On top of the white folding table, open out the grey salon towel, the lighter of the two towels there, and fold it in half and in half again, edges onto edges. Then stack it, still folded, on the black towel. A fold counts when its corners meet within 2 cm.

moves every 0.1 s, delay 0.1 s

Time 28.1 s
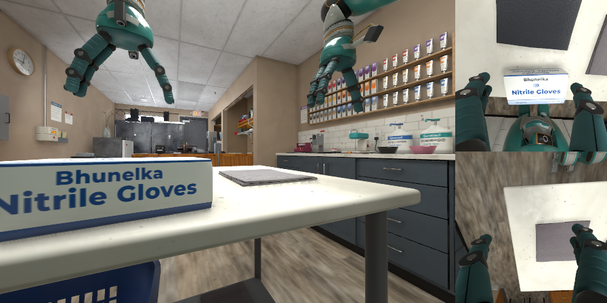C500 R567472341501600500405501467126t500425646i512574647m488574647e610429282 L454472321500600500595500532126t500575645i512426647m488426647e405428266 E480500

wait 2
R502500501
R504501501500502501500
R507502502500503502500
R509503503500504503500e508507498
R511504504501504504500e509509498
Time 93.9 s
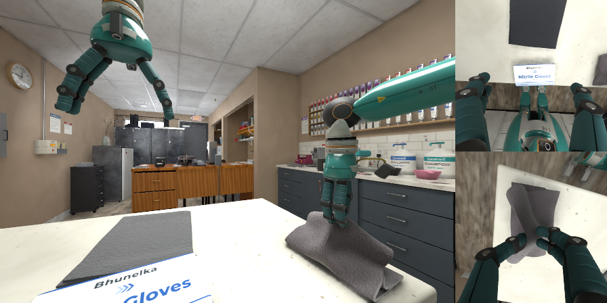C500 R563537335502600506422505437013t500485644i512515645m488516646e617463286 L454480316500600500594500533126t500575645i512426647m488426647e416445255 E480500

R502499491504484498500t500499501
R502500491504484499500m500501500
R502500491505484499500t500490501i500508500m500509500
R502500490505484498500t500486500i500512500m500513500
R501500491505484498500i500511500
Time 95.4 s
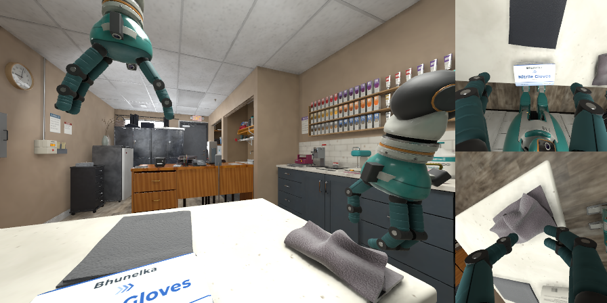C500 R566537320492594533503533406041t500470645i512529646m488529646e630458266 L454480315500600500594500533126t500575645i512426647m488426647e416444255 E480500

R503500491505484498500
R502500491505484498500
R502500491504484498500
R502500492504487499500
R502501494503490499500
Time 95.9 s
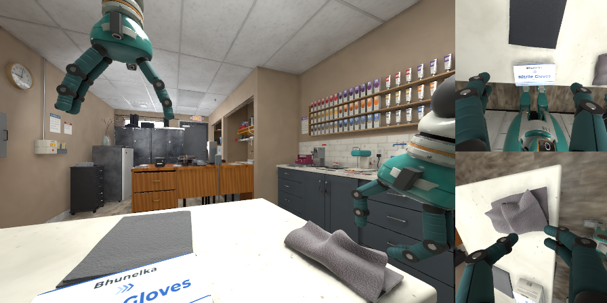C500 R567536316484591537532541414041t500470645i512529646m488529646e633455257 L454480315500600500594500533126t500575645i512426647m488426647e416444255 E480500

R502501496502492499500
R501500497502494499500
hold
hold
hold
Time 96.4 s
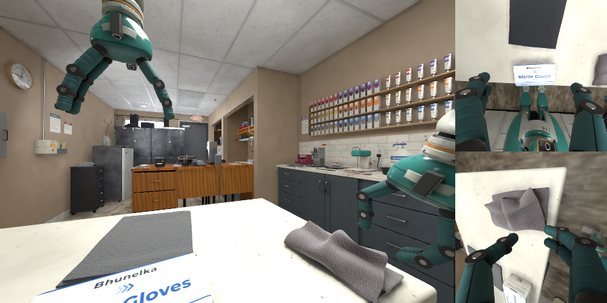C500 R567536314481590539541544420041t500470645i512529646m488529646e634453253 L454480315500600500594500533126t500575645i512426647m488426647e416444255 E480500

R498501509495501498500t500491500i500509500m500509500
R497502518491501496500t500490500i500510500
R495502526487501495500
R494502530485501494500
R493503532484501493500e476513548
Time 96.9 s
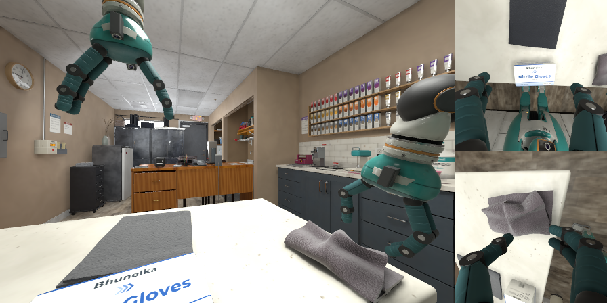C500 R566537322487596525542528414059t500461645i512537646m488537646e631457263 L454480316499600500594500533126t500575645i512426647m488426647e416444255 E480500

R493504531483501492500
R493506530484501492500
R493511527486501493500
R495517519491500496500
R497522511497500498500
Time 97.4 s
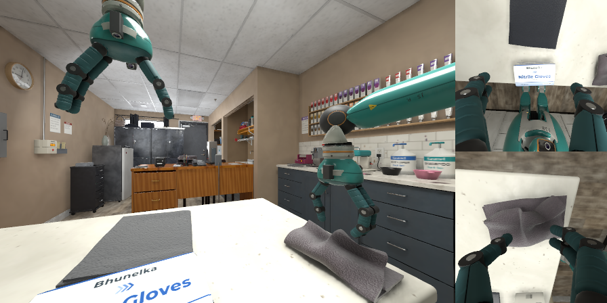C499 R563541339500600497543497410060t500461645i512538646m488538646e616465289 L454480317499600500594500533126t500575645i512426647m488426647e417444256 E480500

R499520506
R499516504
R500509502
hold
R500500500
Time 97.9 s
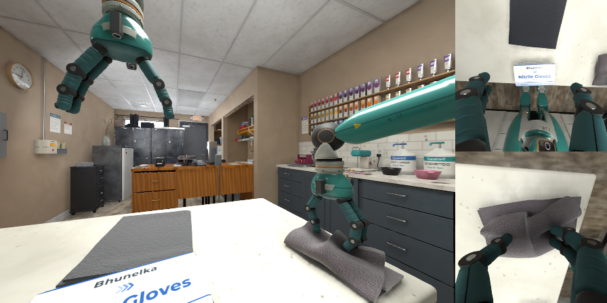C499 R563549342502600496543496410060t500461645i512538646m488538646e612469294 L454480317499600500594500533126t500575645i512426647m488426647e417444256 E480500

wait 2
R500502500
R500504500
R500505500
R500505500
R500506500
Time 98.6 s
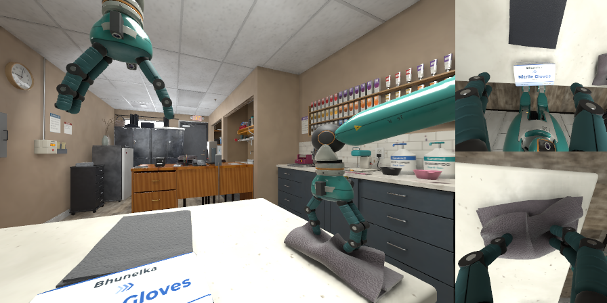C500 R562551340502600496543496410060t500461645i512538646m488538646e611470293 L454480315500600500594500533126t500575645i512426647m488426647e416444255 E480500

R500506500
R500505500
R500504499
R500505499
R500505500
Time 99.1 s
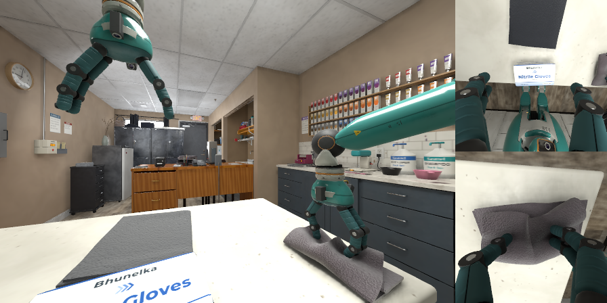C500 R562553340502600496543496410060t500461645i512538646m488538646e611471293 L454480315500600500594500533126t500575645i512426647m488426647e416444255 E480500

R500505500m500501501
R500506500
R500500500
hold
hold
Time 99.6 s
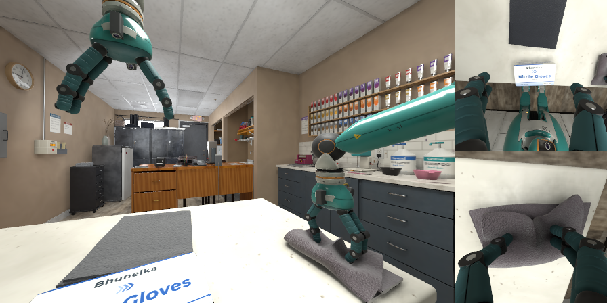C500 R562555340501600496543496410061t500461645i512538646m488540647e611472293 L454480316500600500594500533126t500575645i512426647m488426647e416444255 E480500

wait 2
Rm500499500
Rt500497500i500502500m500501499
R500501499t500487500i500510500m500510499
R501501498t500477499i500518500m500521499
R501501498t500476499m500523499
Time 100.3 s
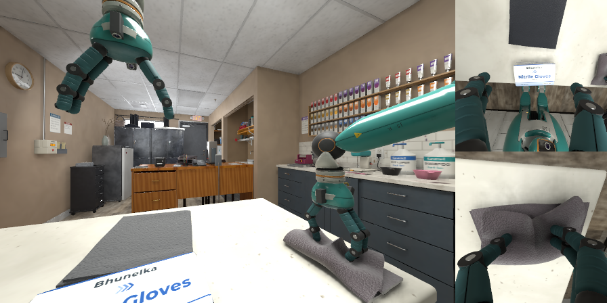C500 R562555340501600496543496410066t500458645i512541646m488541646e611472293 L454480315500600500594500533126t500575645i512426647m488426647e416444255 E480500

R501501498t500480498i500512500m500519499
R501501498t500487498i500505500m500512499
R502500498t500494498i500501500m500499500
R502500498t500498500m500493501
R501501498t500510501i500499500m500496501
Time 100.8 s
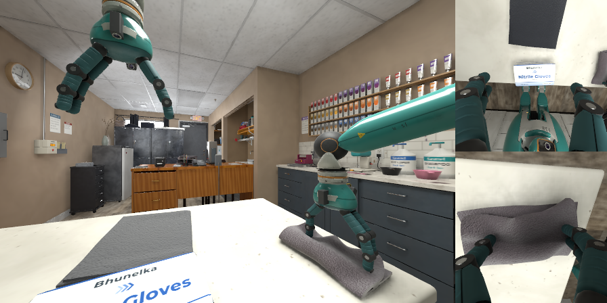C499 R563555340501600496543496410111t500433644i512557647m488565646e613471294 L454480317500600500594500533126t500575645i512426647m488426647e417444256 E480500

R501501497t500521503i500493501m500493502
R501501497500499500500t500531501i500485501m500487502
R501501497t500537498i500476500m500477502
R501501497t500529496i500480499m500479501
R501501498t500515497i500488498m500488499
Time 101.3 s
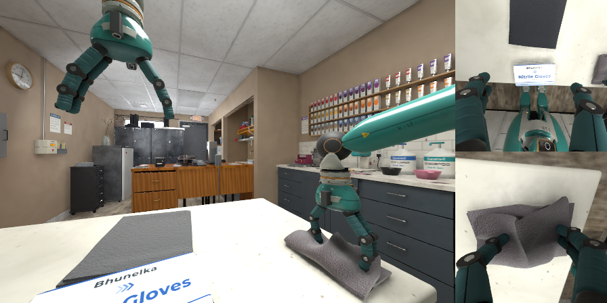C500 R563555337501600496544496410068t500461645i512544648m488549648e613471291 L454480315500600500594500533126t500575645i512426647m488426647e416444255 E480500

R501501498t500503499m500495498
Rt500508499i500487498m500488497
Rt500504500i500491499m500492498
R501500500t500502501i500494500m500495499
Rt500500501i500497500m500499500
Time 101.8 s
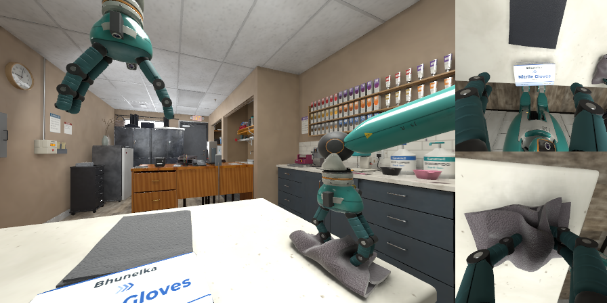C500 R564555336501600496544496410034t500478643i512528646m488531646e613471291 L454480315500600500594500533126t500575645i512426647m488426647e416444255 E480500

Rt500499501
hold
Rt500499501i500499500
Rm500501500
Rt500499501
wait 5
R500500500t500498501i500501501m500501501
Rt500486503i500512503m500511502
Rt500470502i500528502m500525502
R500501500t500465500i500534500m500530500
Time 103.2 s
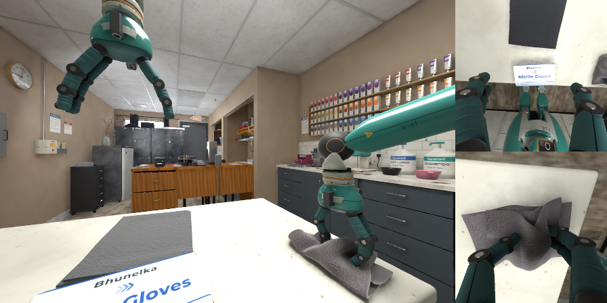C500 R564555336501600496544496410048t500470647i512532648m488537648e614471291 L454480315500600500594500533126t500575645i512426647m488426647e416444255 E480500

Rt500466497i500531497m500523498
Rt500473495i500523495
Rt500481495i500507498
Rt500489496i500499500
hold
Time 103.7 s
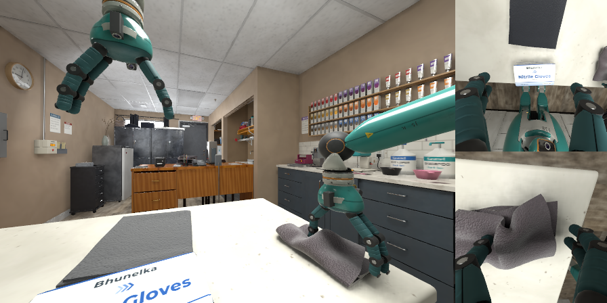C499 R564555338501600496544496410122t500427643i512568646m488563647e614471292 L454480317500600500594500533126t500575645i512426647m488426647e417444256 E480500

Rt500498499
Rt500501500
Rt500503501
Rt500506502
Rt500509503
Rt500509503
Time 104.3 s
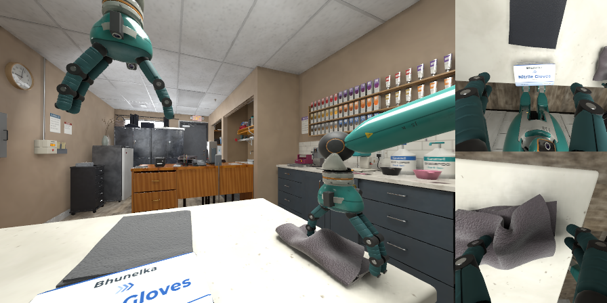C500 R564555336501600496544496410120t500427643i512565646m488564646e614471291 L454480315500600500594500533126t500575645i512426647m488426647e416444255 E480500

R500500500t500508503
Rt500506502
R500500500t500505501
R500500500500500499500
hold
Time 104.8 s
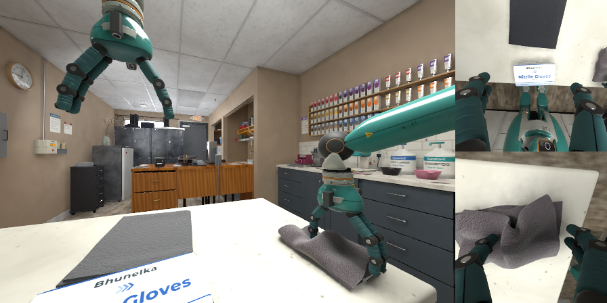C500 R564555336501600497544496410111t500436646i512565646m488564646e614471291 L454480315500600500594500533126t500575645i512426647m488426647e416444255 E480500

hold
hold
R500489500t500505500i500493500m500493500
R500477500500501500500t500510499i500488500m500487500
R499471501500504500500i500488500m500487500
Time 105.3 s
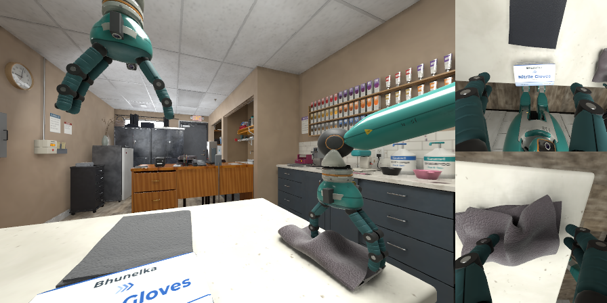C499 R564552338502600497544496410104t500440646i512561647m488560646e614470292 L454480317500600500594500533126t500575645i512426647m488426647e417444256 E480500

R499473501500508500500t500507500i500488500m500487500
R498481502500513500500t500504500i500488500m500494500
R498489503500516500500t500504500i500495500m500494500
R497494503500518500500t500506500i500495500m500496500
R497496503501518500500t500499500i500499500m500498500
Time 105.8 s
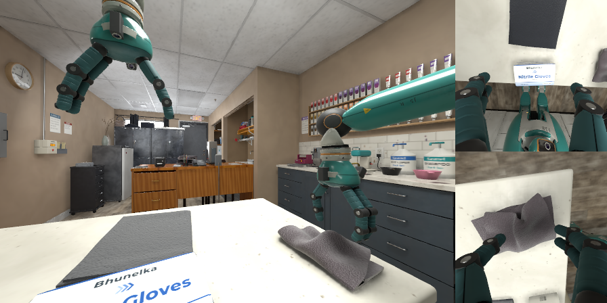C500 R563541337501600497523496403079t500450645i512545646m488546646e614466289 L454480316500600500594500533126t500575645i512426647m488426647e416444255 E480500

R497497503501518500500t500506501i500491500m500492500
R497496504500518500500t500501500i500499500m500498500
R497496504500518500500t500505500
R497496503501518500500t500508499i500496500m500495500
R498496503501518500500t500502500i500501500m500502500
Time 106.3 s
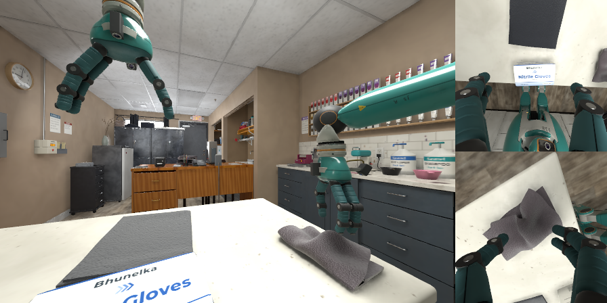C500 R561539339500600497489497401070t500455646i512542646m488542646e613466290 L454480316499600500594500533126t500575645i512426647m488426647e416444255 E480500

R498496503501518500500m500502500
R497497503500518500500e497497502
R497497503500518500500
R497496504500518500500
R497496503501518500500
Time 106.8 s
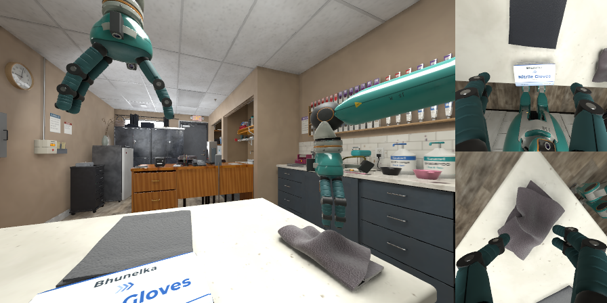C499 R560537342500600498456498410069t500456646i512542646m488543646e613465293 L454480317500600500594500533126t500575645i512426647m488426647e417444256 E480500

R497496503501518500500
R497496503500518500500
R497496503500518500500
R497496503501518500500
R498496503501518500500
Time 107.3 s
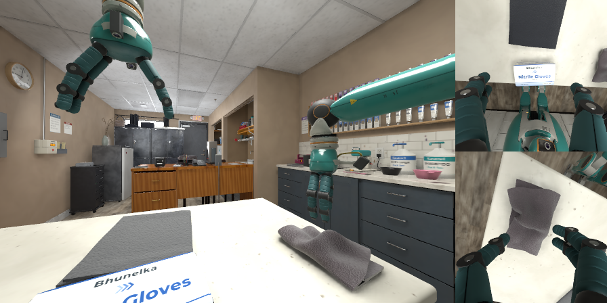C499 R559535344499600499428499431069t500456646i512542646m488543646e611464293 L454480317500600500594500533126t500575645i512426647m488426647e417444256 E480500

R498496503500517500500
R498497503500515500500
R498498502500512499500
R498498502500508499500
R499499501500506500500
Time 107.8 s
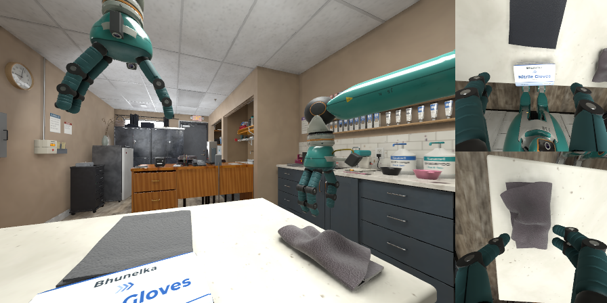C499 R558533346500600500412500453069t500456646i512542646m488543646e610464294 L454480317499600500594500533126t500575645i512426647m488426647e417444256 E480500

hold
R500500500
hold
hold
R506502499499500504500t500495500i500506500m500505500
R512505498497500507500e511499491
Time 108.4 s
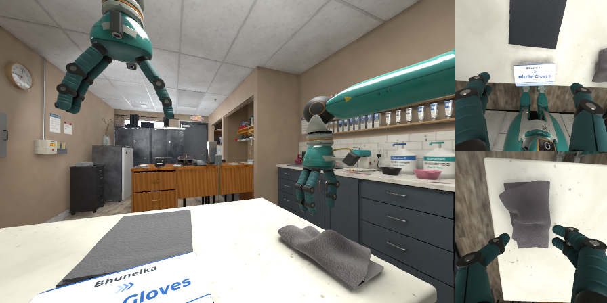C499 R557533346499600499410499456070t500456646i512543647m488543646e610464295 L454480317500600500594500533126t500575645i512426647m488426647e417444256 E480500

R518508497495499510500e513501489
R520509497493498513500i500502500m500502500e514505489
R521510497493499515500e514506489
R521512496493499514500
R522509497494499514500
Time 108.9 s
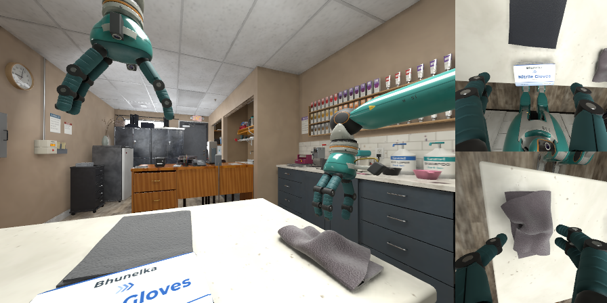C500 R566538342477597488413474457079t500451646i512548647m488547646e616466288 L454480316500600500594500533126t500575645i512426647m488426647e416445255 E480500

R521511496493499514500
R518515496494499513500
R512518497495499511500
R506520498496500507500
R501520499498500504500
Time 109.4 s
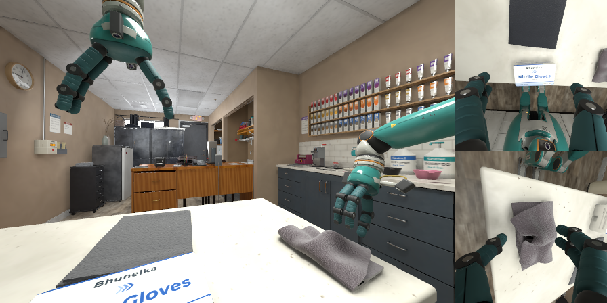C499 R576545342456587478423451460079t500451646i512548647m488548646e620471287 L454480317500600500594500533126t500575645i512426647m488426647e417444256 E480500

R498516499499500502500
R497511499
R494507498500500500500
R489503497
R484500497
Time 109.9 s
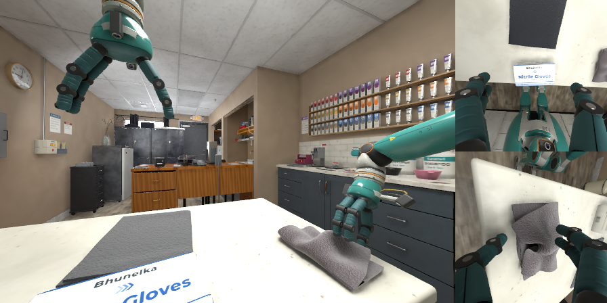C499 R573552341454585476424448461079t500451646i512548647m488548646e619476288 L454480317499600500594500533126t500575645i512426647m488426647e417444256 E480500

R480499497
R478499496
R478498496
R479496497
R480493498
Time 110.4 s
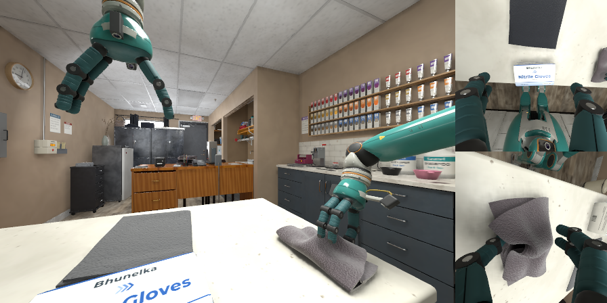C499 R563551339454585476424448461079t500451646i512548647m488548646e618475289 L454480317499600500594500533126t500575645i512426647m488426647e417444256 E480500

R483489499
R486485500
R487483501
R486483501500500499500
R485484500501500499500
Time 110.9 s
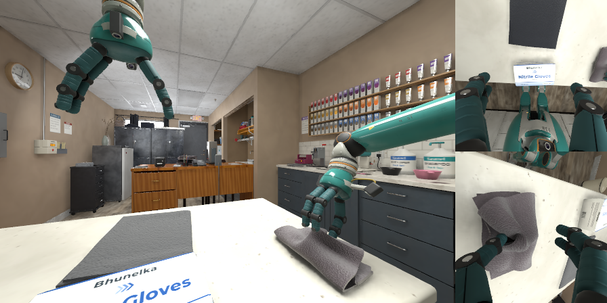C499 R554544339454586476424448461079t500451646i512548647m488548646e616473291 L454480317499600500594500533126t500575645i512426647m488426647e417444256 E480500

R484485499501500498500
R483486498501500498500
R482489496501500498500e494491504
R484492496501500498500
R487494497501500498500
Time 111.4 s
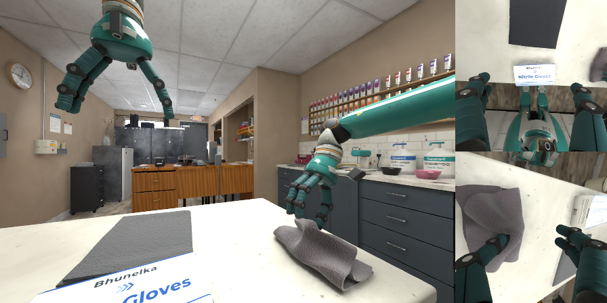C499 R545537338457588478422452460079t500451646i512548647m488548646e614469293 L454480317499600500594500533126t500575645i512426647m488426647e417444256 E480500

R491496498
R493497498501500499500
hold
R499500500500500500500
hold
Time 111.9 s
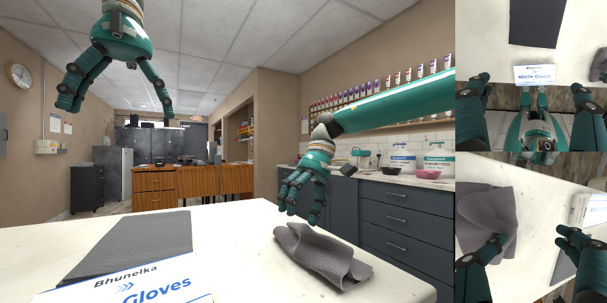C499 R541535337459589479421454459079t500451646i512548647m488548646e612468294 L454480317500600500594500533126t500575645i512426647m488426647e417444256 E480500

hold
R501500501501501497500t500505500i500496500m500496500
R503501502503502492500i500495500m500495500
R504502503505502489500i500495500m500495500
R504503503506503487500t500502500i500495500m500495500
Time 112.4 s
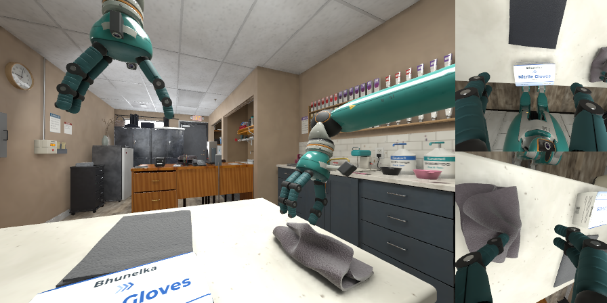C499 R542535337465592483417461459072t500455646i512545647m488544646e612467294 L454480317499600500594500533126t500575645i512426647m488426647e417444256 E480500

R505503504506503486500t500502500i500495500m500495500
R505502504506503486500t500504500
R505503504506503486500i500497500m500497500
R504505504506503486500t500514498i500489499m500489499
R504512503505503488500t500504500i500496500m500497500
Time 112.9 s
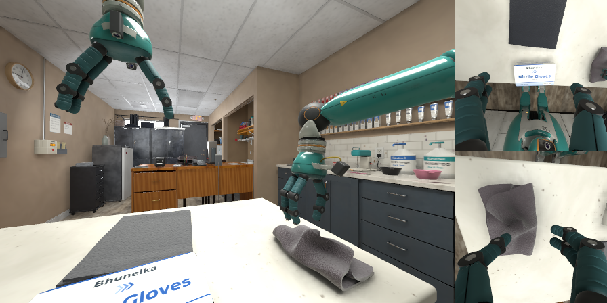C499 R546537340489599495409488461062t500459646i512539647m488539646e608464296 L454480317499600500594500533126t500575645i512426647m488426647e417444256 E480500

R503519502504502492500t500498500i500502500m500502500
R501525501502501496500
R500526500t500496500
R500522500
R500515500
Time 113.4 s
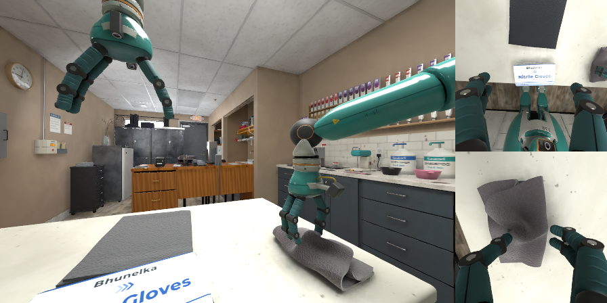C499 R547549341500600499407500463061t500460645i512539646m488538646e604467299 L454480317499600500594500533126t500575645i512426647m488426647e417444256 E480500

R501508500
hold
R500500500
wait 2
Rt500504500i500496500m500496500
Rt500505500i500495500m500495500
Rt500505500i500495500
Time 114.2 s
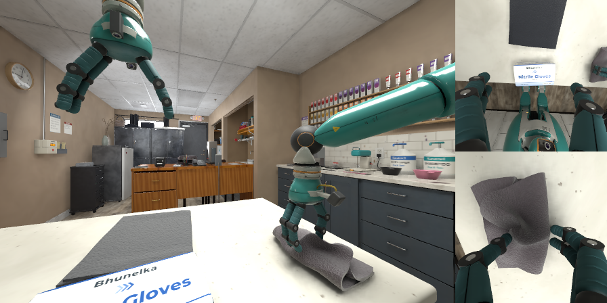C499 R547552341500600500407499463061t500460645i512539646m488538646e604469300 L454480317500600500594500533126t500575645i512426647m488426647e417444256 E480500

Rt500505500i500495500m500495500
Rt500505500i500495500m500495500
Rt500505500i500495500m500495500
Rt500505500i500495500m500495500
Rt500505500i500495500m500495500
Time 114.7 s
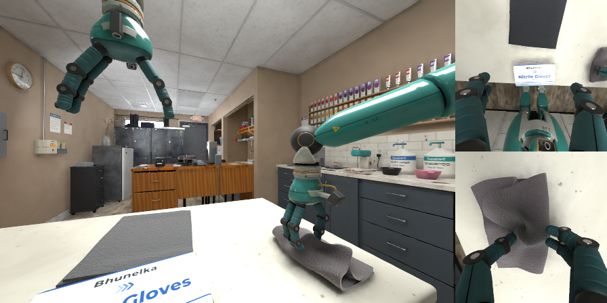C499 R547552341500600500407499463046t500468646i512531647m488531646e604469300 L454480317500600500594500533126t500575645i512426647m488426647e417444256 E480500

Rt500505500i500495500m500495500
Rt500505500i500495500m500495500
Rt500505500i500495500m500495500
Rt500505500i500495500m500495500
Rt500505500i500495500m500495500
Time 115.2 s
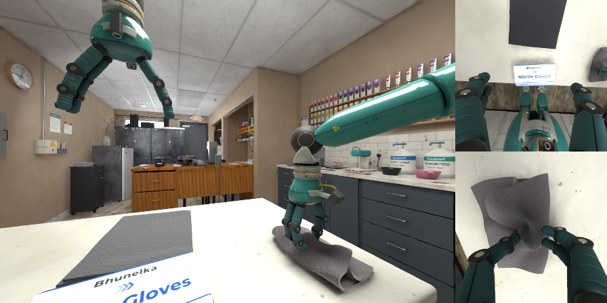C499 R547552341500600500407499463032t500475646i512524647m488524646e604469300 L454480317500600500594500533126t500575645i512426647m488426647e417444256 E480500

Rt500505500i500495500m500495500
Rt500506500i500495500m500495500
Rt500506500i500495500m500495500
Rt500506500i500494500m500494500
Rt500507499i500494499m500494499
